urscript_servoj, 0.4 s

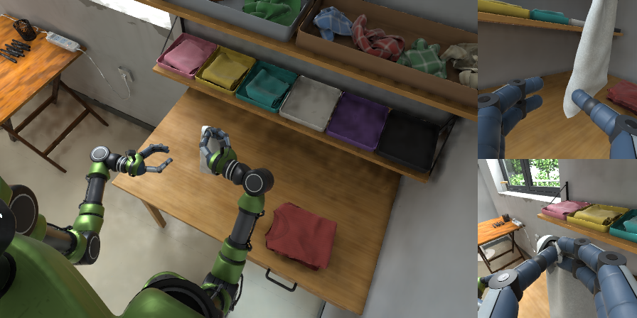R joints -5 11 118 80 -89 45, 577 25 1213, 66 73 -17, 74 -67 0, 0, tips 0 -7 146, 12 9 148, -12 6 147. L joints 30 -1 92 88 -110 1, 530 210 1010, 77 -64 -4, -64 -77 0, 32, tips 0 25 145, 12 -24 146, -12 -24 147. Torso joints 687. Base. Camera 121 -303 2017, 45 22 -86, 46 -89 1
servoj([-0.0865, 0.1921, 2.0511, 1.3959, -1.5601, 0.7914]) # right
rq_move(255) # right
set_thumb([0.000, -0.007, 0.146]) # right
set_index([0.012, 0.009, 0.148]) # right
set_middle([-0.012, 0.006, 0.147]) # right
servoj([0.5239, -0.0245, 1.6049, 1.5438, -1.9165, 0.0198]) # left
rq_move(190) # left
set_thumb([0.000, 0.025, 0.145]) # left
set_index([0.012, -0.024, 0.146]) # left
set_middle([-0.012, -0.024, 0.147]) # left
set_torso([0.687])
set_base([0.000, 0.000, 0.0000])

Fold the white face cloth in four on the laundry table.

set_thumb([0.000, 0.013, 0.136]) # right
set_index([0.012, -0.007, 0.140]) # right
set_middle([-0.012, -0.008, 0.140]) # right
set_base([0.000, 0.000, 0.0001])
